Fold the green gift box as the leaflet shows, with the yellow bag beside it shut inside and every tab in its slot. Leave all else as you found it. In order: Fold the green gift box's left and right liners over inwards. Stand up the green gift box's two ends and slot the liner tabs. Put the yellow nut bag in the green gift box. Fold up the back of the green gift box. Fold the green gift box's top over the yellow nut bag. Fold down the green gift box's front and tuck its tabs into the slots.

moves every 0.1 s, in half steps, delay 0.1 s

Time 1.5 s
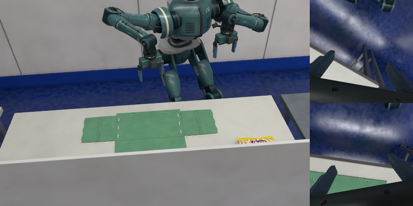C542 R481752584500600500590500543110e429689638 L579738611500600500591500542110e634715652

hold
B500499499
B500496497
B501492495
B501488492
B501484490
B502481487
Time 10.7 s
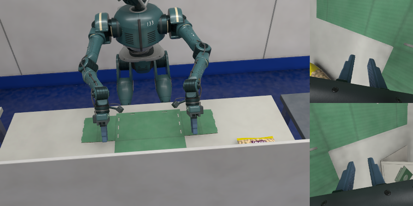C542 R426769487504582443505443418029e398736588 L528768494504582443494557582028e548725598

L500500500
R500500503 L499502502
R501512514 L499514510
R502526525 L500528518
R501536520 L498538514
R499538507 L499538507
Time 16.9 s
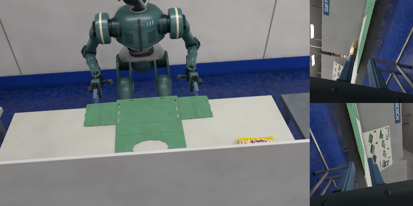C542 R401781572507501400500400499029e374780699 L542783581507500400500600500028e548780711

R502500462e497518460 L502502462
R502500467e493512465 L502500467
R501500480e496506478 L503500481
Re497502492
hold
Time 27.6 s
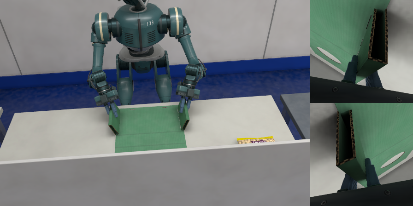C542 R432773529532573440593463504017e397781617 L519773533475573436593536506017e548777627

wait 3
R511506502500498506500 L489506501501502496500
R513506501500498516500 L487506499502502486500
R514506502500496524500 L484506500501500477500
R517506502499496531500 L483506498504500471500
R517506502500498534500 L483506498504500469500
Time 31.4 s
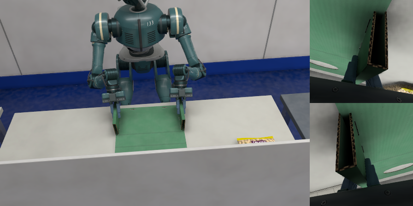C542 R435773529507579439600495504017e398777612 L516774533500578438600504506017e547773621

hold
hold
R509498502499496502500
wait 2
R505498494498498499524 L497498495500500503540
R501494490498498496500 L501494493500500506540
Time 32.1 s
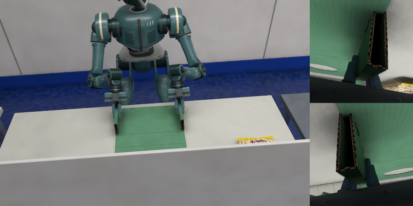C542 R435773529501579439600502504016e399775610 L515773533506579439600497506017e546772619

R497478500498498496500 L503478503500500506540
R495460514 L501460517500500503540
R497438524 L500438527500498500540
R500426527 L505426531500496500540
R511432515503494500500 L532432530503482500540
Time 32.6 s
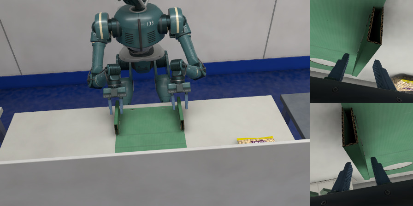C542 R435765531503579439600500506040e399773608 L515765535503579438600500506056e546770617

R521448497504488501500 L564448530507466501540e517472483
R527474487504484501500 L584472531509454502536e546466495
R532492488504484501500 L595492535509448502500e596440509
R535500488506482500500 L603500540509444502500e626412522
R536500486506480500500 L615500545509438505500e621402534
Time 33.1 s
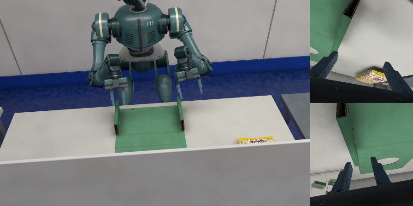C542 R441754531509581442599500516040e403766601 L531754544521582447593500537101e557760615

R537500485504478501500 L619500546509436508500e599408541
R537500485506478502500 L619500546509436508500e580420546
R539500486506478502500 L617500546508436509500e563432547
R539500486504478501500 L617498546506436511500e550444546
R537500485504478501500 L617498546505436510500e540456545
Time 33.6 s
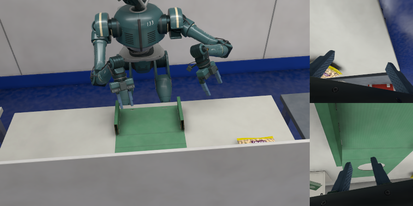C542 R451754528519584449593500536040e408761597 L563754557540587472556500583110e583737627

R537500485506480502500 L617500546505436510500e534464546
R540500484506480502500 L618498544504436511500e527470539
R540500484504478501500 L618496544501436511500e522476538
R536500486503478503500 L612494545499438510500e518476531
R533500486503480503500 L605492541498442509500e513480525
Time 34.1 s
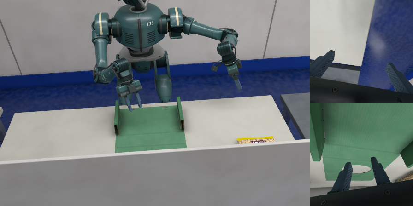C542 R462754523527587458584499554040e413754594 L595753569539592500499500600110e591727639

R532500488503484503500 L598492537499448507500e507486514
R529500488503484503500 L589494535499452507500e503490508
R526500491503486503500 L579496531498458506500e503486503
R523500491503488503500 L571496528496462505500e500492500
R521500491502488501500 L564494524496466505500e498490493
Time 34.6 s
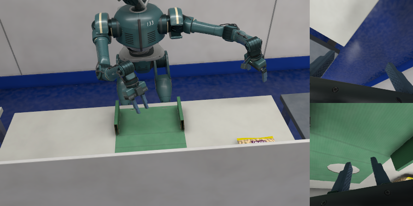C542 R470754520531589466575500567040e418747591 L621752580527595515452499588110e593723642

R517500493502490501500 L557496520497470503500
R514500493502492501500 L547496517497476500500
R512498495502492501500 L536498513497480500500
R511500496 L529498512499484502500
R508500497500496500500 L522498508499488502500
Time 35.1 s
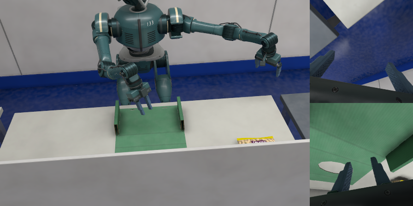C542 R475754519532590471568499573040e422742590 L635751586519596519430500572110e592720640

L514498505
L504500501500498500500
hold
hold
hold
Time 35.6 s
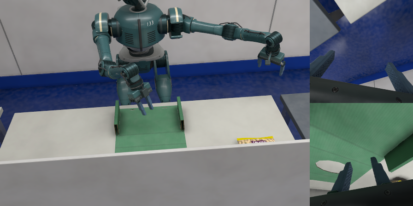C542 R476754518533590471567499574040e423740590 L638751587517597519426499568110e592719638

B500501499
B500504495
B501507490
B501511485
B502515481
B502519476
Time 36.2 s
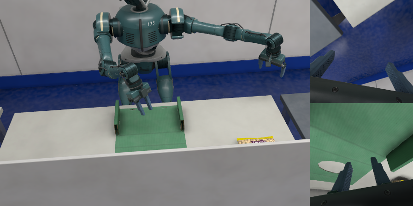C542 R474754518532590470569499573040e423741591 L638751582518597519428500570110e593719635

B502522472
B503524468
B503527465
B504530461
B504532458
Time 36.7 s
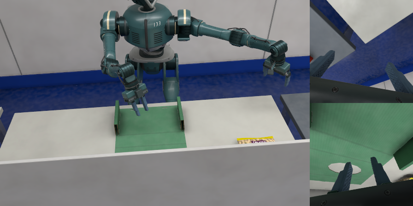C542 R469754517529590467576499565040e426741595 L639751562520597517436500577110e600719620

B504534455
B505535453
B505537452
B505538451
B505538450
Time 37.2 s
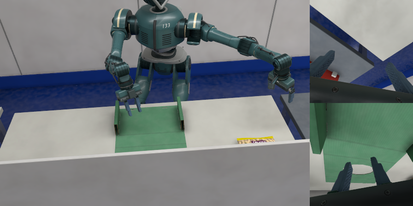C542 R459754516523590462586499551040e431741601 L635751532522597513450499587110e606719595

B505538449
B505538449
B505538450
B505537451
B505536453
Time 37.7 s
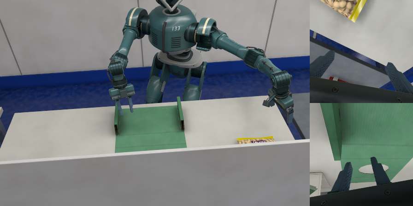C542 R449754518515590459594499533040e437741606 L625751500524597509468499595110e609719567

B505534455
B504532458
B504530460
B503528464
B503525467
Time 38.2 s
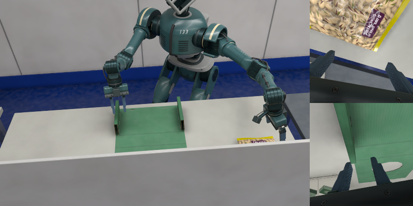C542 R441754520508590457599499517040e444741609 L611751473525597505484499599110e606719542

B502522471
B502519475
B502515480
B501512485
B501508489
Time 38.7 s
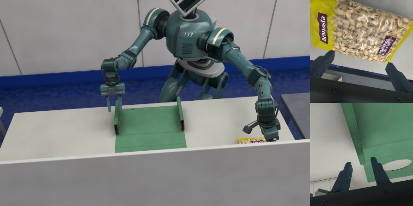C542 R436754522503590456600500507040e448741611 L600751458526597502494499600110e602719527

B500505494
hold
hold
hold
hold
